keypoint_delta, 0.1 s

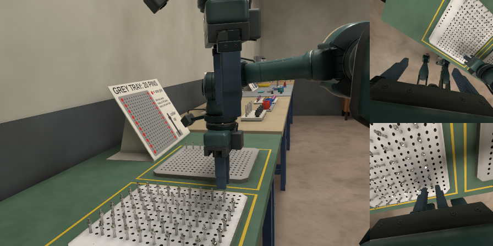R 67 257 608, 0 100 0, 36 0 93, 20. L 53 50 393, 0 100 0, 3 0 100, 110. Base. Camera 319, -1 19 98, 100 7 0

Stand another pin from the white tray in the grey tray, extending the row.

R501508500501500500501500500 L500500500
